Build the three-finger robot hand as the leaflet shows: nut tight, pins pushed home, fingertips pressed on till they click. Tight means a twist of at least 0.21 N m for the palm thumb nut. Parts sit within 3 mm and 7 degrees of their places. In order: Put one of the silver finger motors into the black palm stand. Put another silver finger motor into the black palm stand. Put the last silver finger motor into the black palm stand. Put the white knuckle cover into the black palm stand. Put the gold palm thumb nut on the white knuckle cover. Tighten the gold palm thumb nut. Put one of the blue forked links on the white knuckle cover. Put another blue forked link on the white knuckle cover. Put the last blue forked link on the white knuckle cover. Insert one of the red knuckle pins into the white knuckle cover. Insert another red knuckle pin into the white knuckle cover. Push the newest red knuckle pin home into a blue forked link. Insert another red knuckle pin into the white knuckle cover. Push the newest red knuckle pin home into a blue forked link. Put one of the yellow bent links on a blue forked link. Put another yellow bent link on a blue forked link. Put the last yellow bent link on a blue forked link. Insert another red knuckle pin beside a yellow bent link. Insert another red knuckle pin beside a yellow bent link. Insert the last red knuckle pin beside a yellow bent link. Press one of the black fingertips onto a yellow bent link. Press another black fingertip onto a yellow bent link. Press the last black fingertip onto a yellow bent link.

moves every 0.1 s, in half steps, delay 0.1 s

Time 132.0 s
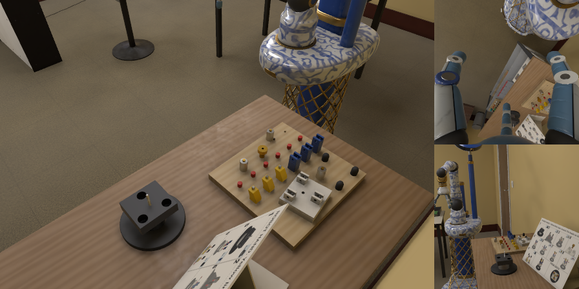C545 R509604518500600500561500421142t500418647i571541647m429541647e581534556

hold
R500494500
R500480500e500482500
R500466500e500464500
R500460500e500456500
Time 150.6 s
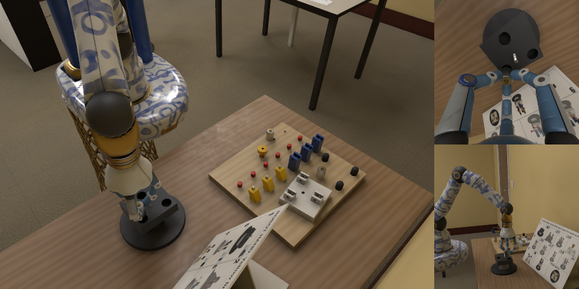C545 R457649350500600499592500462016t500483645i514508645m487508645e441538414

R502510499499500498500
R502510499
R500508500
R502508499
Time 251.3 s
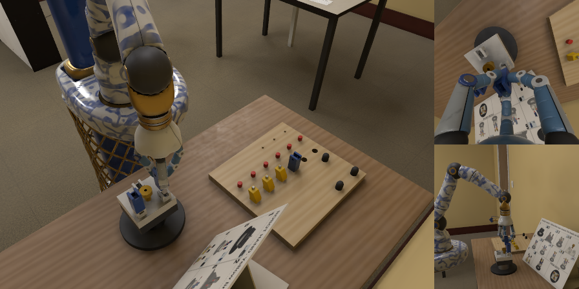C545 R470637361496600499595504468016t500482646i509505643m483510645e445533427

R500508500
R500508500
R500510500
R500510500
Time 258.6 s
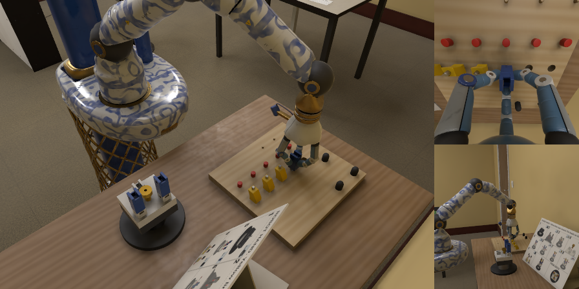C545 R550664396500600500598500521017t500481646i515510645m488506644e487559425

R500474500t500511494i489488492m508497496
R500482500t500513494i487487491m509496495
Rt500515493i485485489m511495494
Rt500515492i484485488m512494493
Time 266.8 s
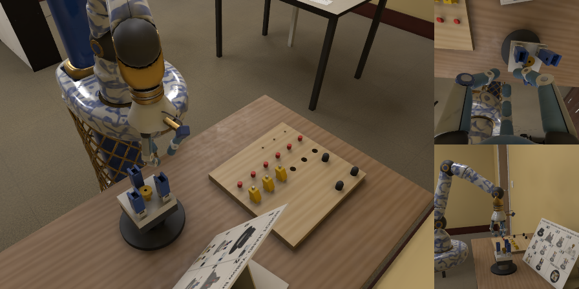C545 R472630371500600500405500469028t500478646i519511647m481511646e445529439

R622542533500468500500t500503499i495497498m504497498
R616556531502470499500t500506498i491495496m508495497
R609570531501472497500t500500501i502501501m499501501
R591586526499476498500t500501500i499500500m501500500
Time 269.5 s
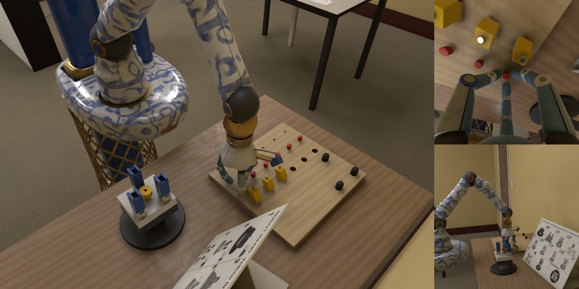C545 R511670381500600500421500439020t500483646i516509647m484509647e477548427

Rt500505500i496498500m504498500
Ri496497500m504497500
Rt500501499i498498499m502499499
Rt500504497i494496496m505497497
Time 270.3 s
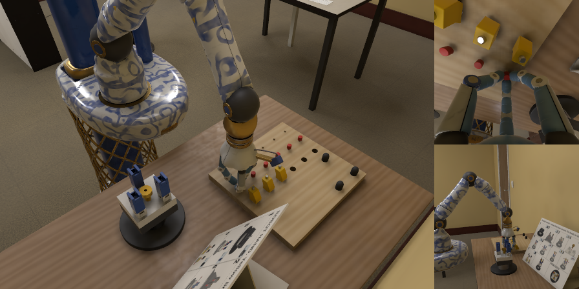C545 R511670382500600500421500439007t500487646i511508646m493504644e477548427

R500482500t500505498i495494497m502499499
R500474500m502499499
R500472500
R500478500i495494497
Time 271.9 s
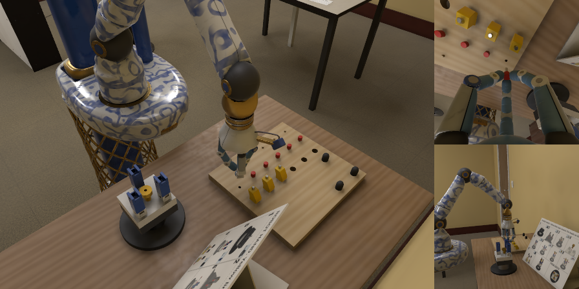C545 R510653381501600501419502441007t500487646i512507646m493504644e470541432

R443390475521540485500
R430404468529550481500
R423422467533556481500
R419440462539558485500
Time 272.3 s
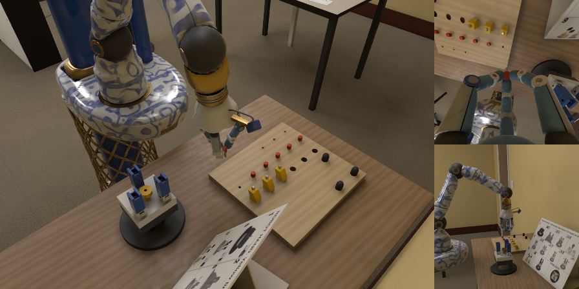C545 R499631377514598513407518467007t500487646i512507646m494504644e455534433

R419454462542558486500
R421468463544556489500
R420478464547554492500
R418488465550552493500
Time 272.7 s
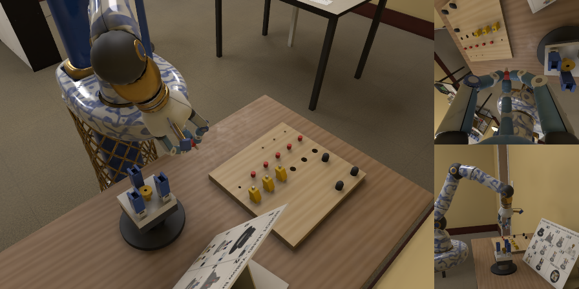C545 R483619369533589530406530515007t500487646i512507646m494504644e449534425

R420496466553550494500
R421502468555548497500
R423512467558544500500
R423522467561540501500e454570407
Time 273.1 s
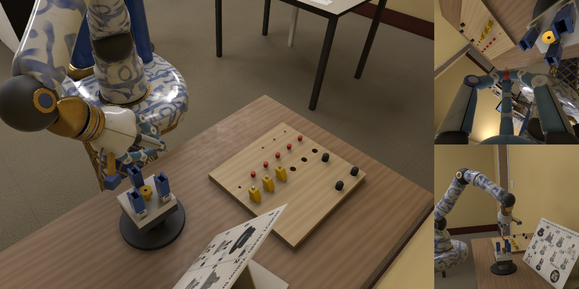C545 R466617362550574545420519557007t500487646i512507646m494504644e446542409

R424530469563538505500e429572412
R425542470563536506500e415578419
R429560475563532506500e388586428
R441578480559526506500e381592441
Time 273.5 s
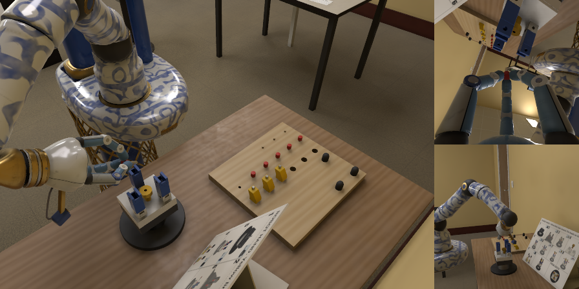C545 R451622356563552558440485579007t500487646i512507646m494504644e433558391

R454594489549518505500m502497498e411596455
R478594500533512504500e449582465
R503574510515506504500e482546482
R514544515504502503500
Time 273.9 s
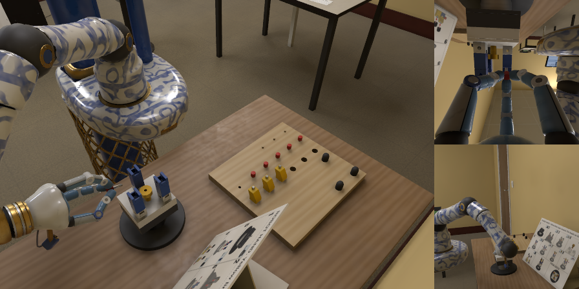C545 R441641353570531564452453575007t500487646i512507646m493504644e414577380

R516520514
R511506508
hold
hold
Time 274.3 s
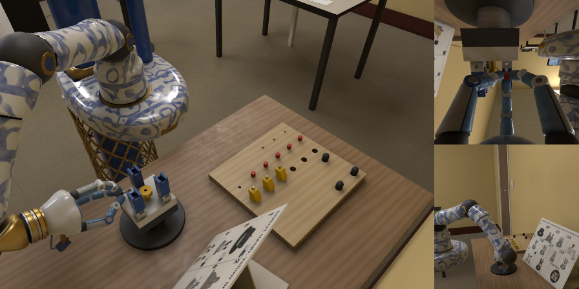C545 R444647356570531564454452574007t500487646i512507646m493503644e414579380

hold
Ri492491495m502499499
hold
hold
hold
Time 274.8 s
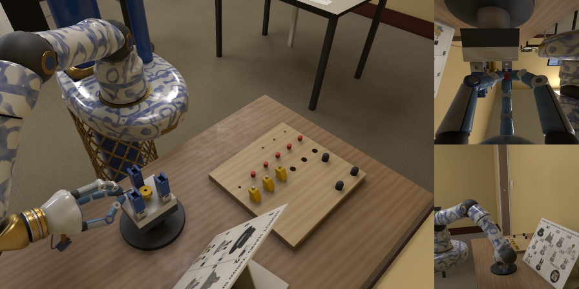C545 R444647356570531564454452574007t500487646i512507646m493503644e415578380

R501502502
R502504504
R503504505
R503506505
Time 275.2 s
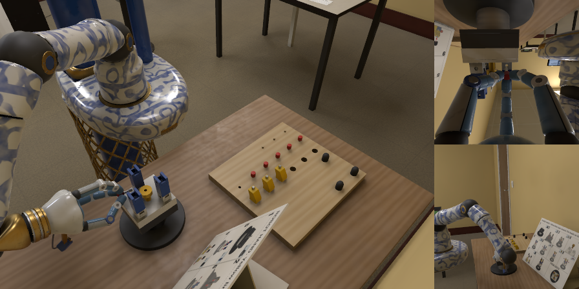C545 R444647356570531564454452574007t500487646i512507646m493503644e415578380

R504506507
R505502506
R506500504
R506500504
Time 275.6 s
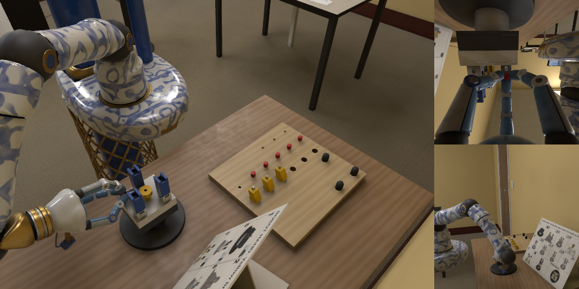C545 R445648358570531564454452574007t500487646i512507646m493503644e415578380

R504500504
hold
hold
hold
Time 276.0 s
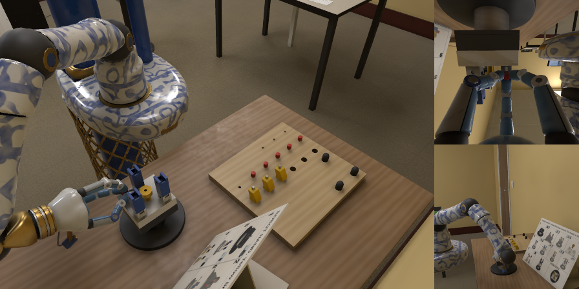C545 R446648358570531564454452574007t500487646i512507646m493503644e415577380

R501502502498500501500
R503502501497500504500
R503504501496500506500
R503506501496500506500
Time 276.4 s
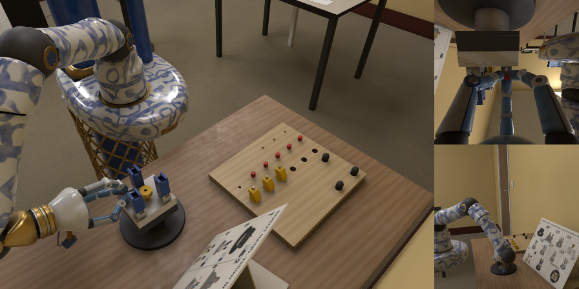C545 R446649358570533564455452575007t500487646i512507646m493503644e416577380

R504506503494498505500
R504504504494498505500t501509496i491490494m501500500
R504502504495500507500
R504500504
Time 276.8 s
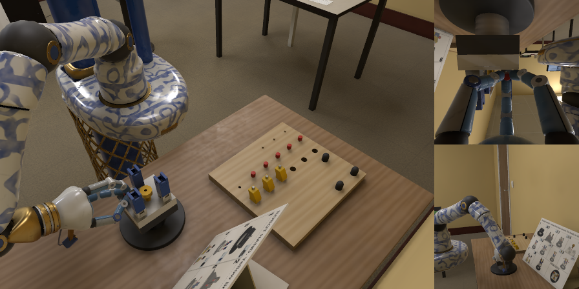C545 R447650359568539563456453576007t500487646i513507646m493503644e417574381

R504500504497500504500
R504500504496500504500
hold
R504500503
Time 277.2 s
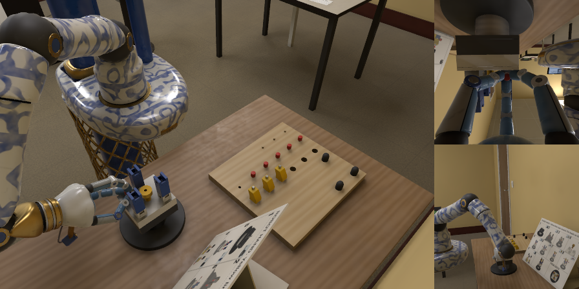C545 R448650360567542561458454578007t500488646i513507646m493504644e419572382

hold
hold
Rt501506497i493493495
Rt500502499i498498499m501500500
Rt500499500i501500500m499500500
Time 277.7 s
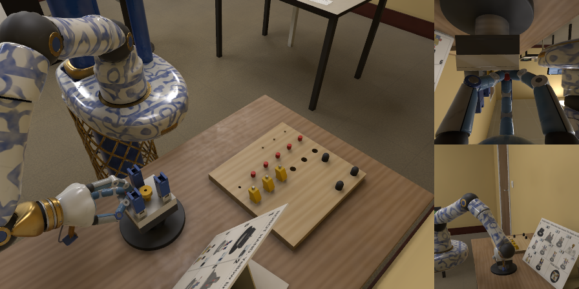C545 R448650360567543561458454578007t500488646i513507646m493504644e419571382

Rt500499500i501500500m499501500
Rt500498500i501500500m498501500
Rt500498500i502501500m497502500
Rt500497499i502501499m497502500
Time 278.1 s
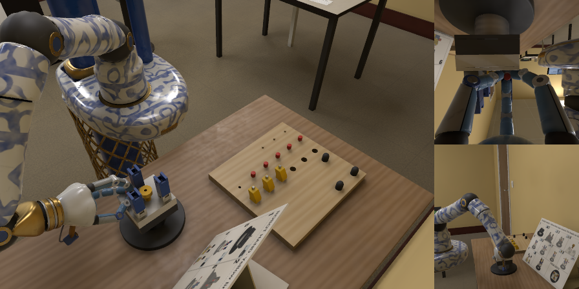C545 R448650360566543561458454578011t500486646i515508647m492504645e419571382

hold
Rt500498500m496502501
Rm496502502
Rt500499501m496503502
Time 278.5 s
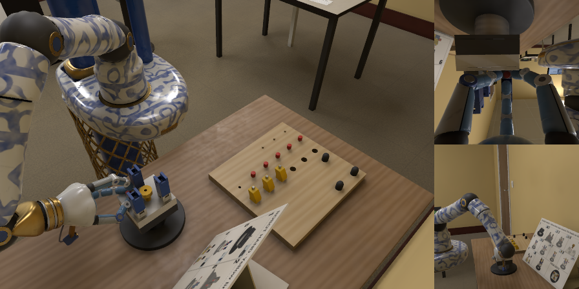C545 R448650360566543561458454578016t500483645i516509646m489506645e419571382

Rm497502501
hold
hold
R499498498
R492498493
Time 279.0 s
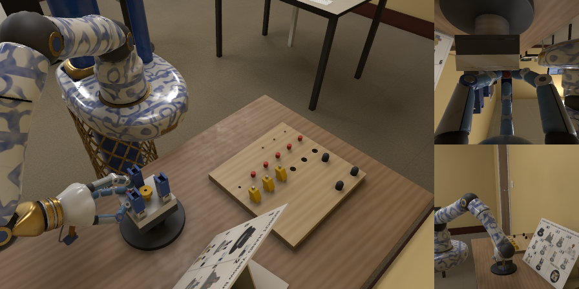C545 R448650360566543561458454578020t500482646i516509646m485509646e419571382

R485498487
R481500485
R482500487
R483498497
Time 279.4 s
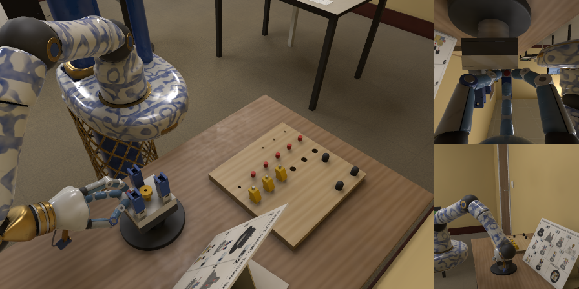C545 R445650357566543561458454578021t500482646i516509646m485509646e418573382

R487500509
R487500515
R489500514
R493498508
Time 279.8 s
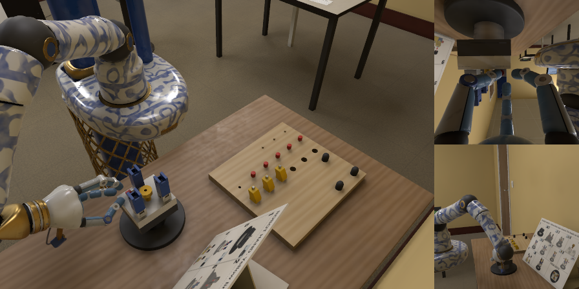C545 R442650359567543561458454578021t500482646i516509646m485509646e416573382

R500498504
R504498504
R507498505
R508498507
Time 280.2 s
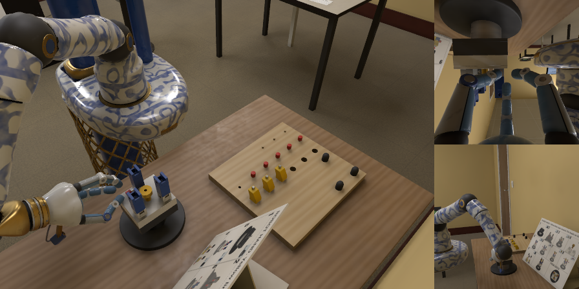C545 R442650360567543561458454578021t500482646i516509646m485509646e416572382

R508498507
R507498505
R507498505
R508498507
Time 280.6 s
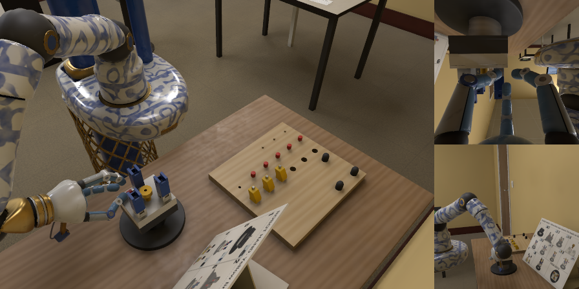C545 R443649361566543561458454578021t500482646i516509646m485509646e417570383

R507498505
R504498503
hold
hold
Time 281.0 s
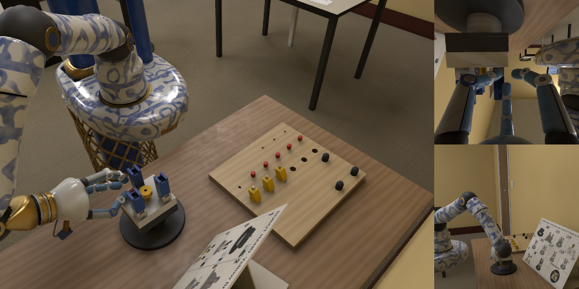C545 R445649362566543561458454578021t500482646i516509646m485509646e418569384

hold
hold
R496498497
R492494493t500498500i501501500m498501500
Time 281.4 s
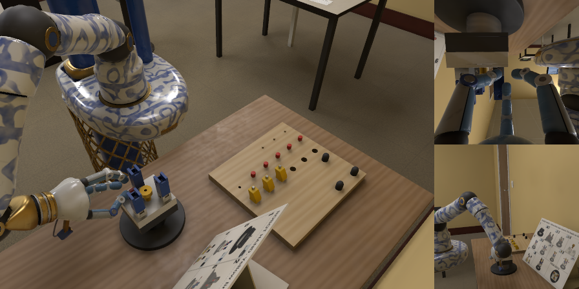C545 R444649362566543561458454578021t500482646i516509646m485509646e418569384

R487478487
R489456487496498500500
R512426496486490498500
R538408508474480497500
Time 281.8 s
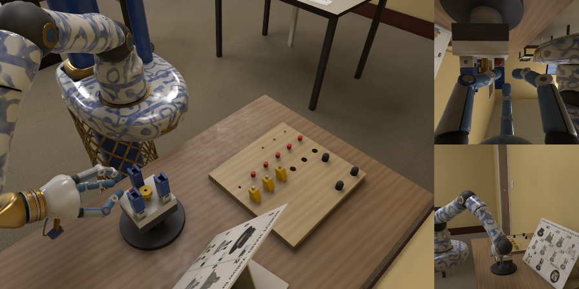C545 R442642360566544561457456579024t500480646i517510646m483510646e417568385

R564414522464472500500
R582430531460466500500
R592446537457462499500
R596458539457458499500
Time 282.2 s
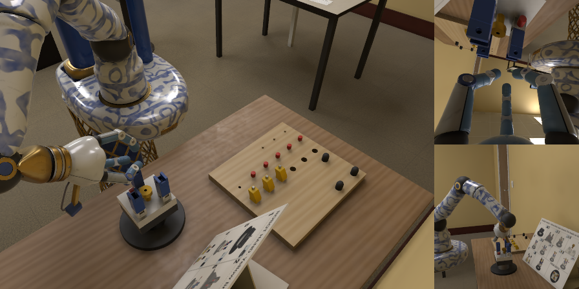C545 R457626365553560560439478576024t500480646i517510646m483510646e426551397

R598470540460456500500e540454563
R601478541462454501500e538464555
R602486543465452502500e541474547
R604492542468450503500
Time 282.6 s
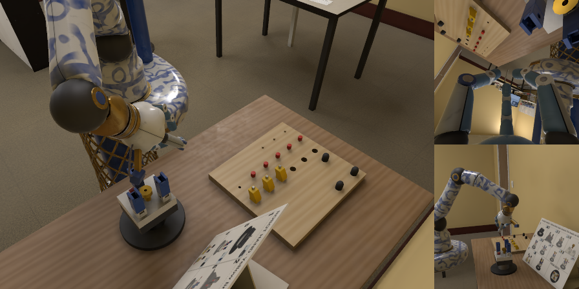C545 R478620374533578554416498555024t500480646i517510646m483510646e436540411

R605500544470448504500
R603504545471448505500
R603512545474448506500
R603518545477446507500
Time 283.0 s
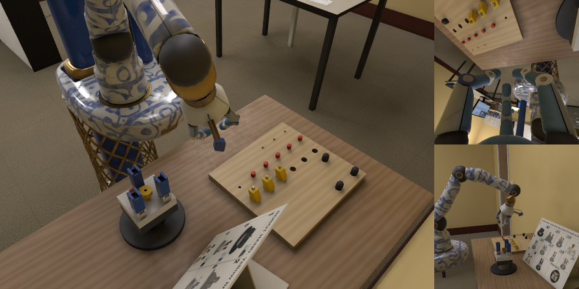C545 R500621384511589544402503518024t500480646i517510646m483510646e446538418

R601526546482446509500
R599534547485446510500
R598546545486446512500
R596556544487448511500
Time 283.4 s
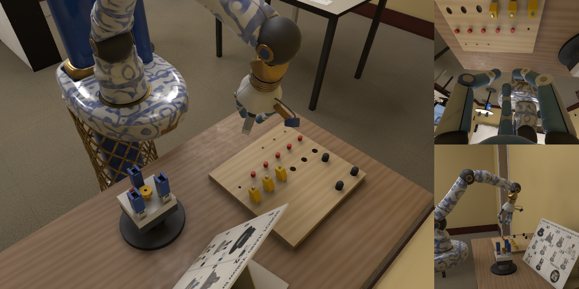C545 R521628393488594532403495477024t500480646i517510646m483510646e462543418

R590572542490452512500
R580586540493454513500
R563600533496464511500
R542606526497474508500e563578500
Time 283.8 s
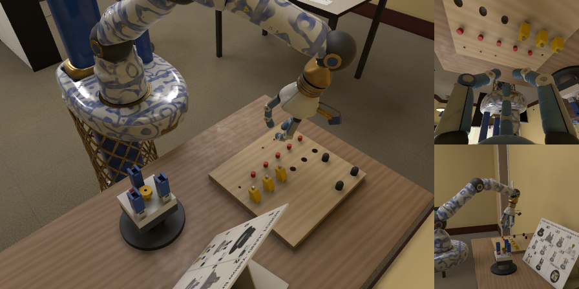C545 R539644402470594519418484445024t500480646i517510646m483510646e483559419

R521594514498484505500e538558495
R504572507
R495546503
R494524501
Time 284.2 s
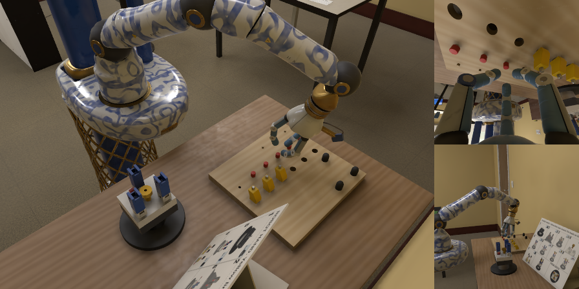C545 R542662405464592515424481438024t500480646i517510646m483510646e493572419

hold
hold
hold
hold
hold
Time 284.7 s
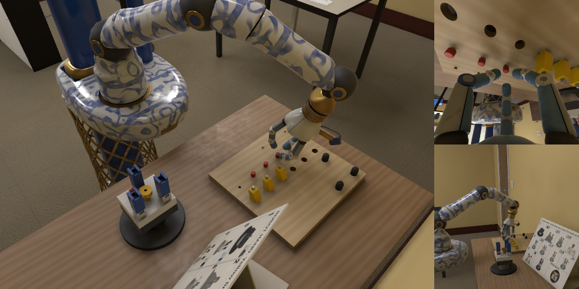C545 R542664405465593515424481438024t500480646i517510646m483510646e493572418

R498506501
R496512502
R493518504
R491522504
R493520504
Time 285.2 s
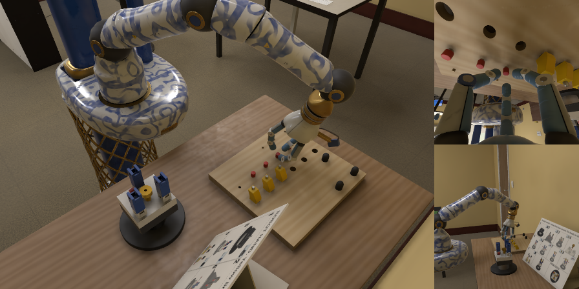C545 R541666406465593515424481438024t500480646i517510646m483510646e493573418

R495514503
hold
R500502500
Rt500502500i498499500m502499500
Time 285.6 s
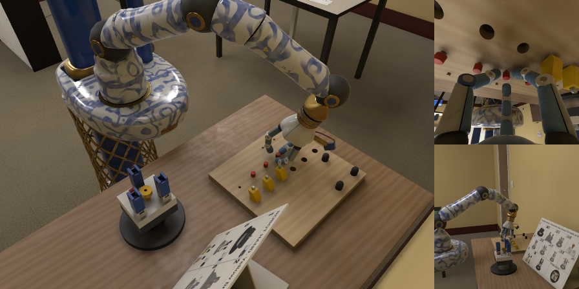C545 R540670406465593515424481438024t500480646i517510646m483510646e493573418

Rt500505500i497498500m504498500
hold
Rt500505500i496498500m504498500
Rt500505500i496498500m504498500
Rt500505500m504498500
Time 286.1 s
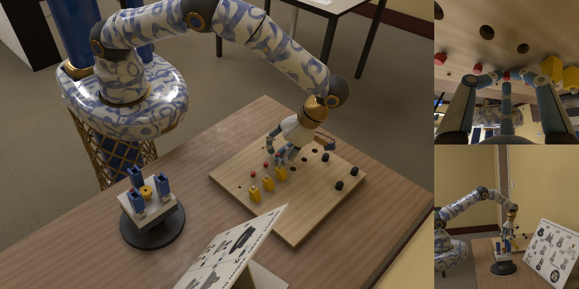C545 R540670406465593515424481438016t500485646i515508646m486508646e493573418

Rt500501500i496498500m504498500
Rt500502499i498499499m502499499
Rt500506497i492495496m507496496
Rt500511494i487492492m512493492
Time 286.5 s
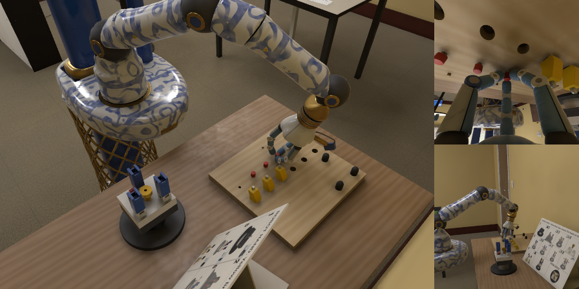C545 R540670406465593515424481438011t500487647i512508647m489506647e493573418

Rt500513494i486491491m513493492
R498494501t500508496i491494495m507496496
R500486500
R499476498i491494494
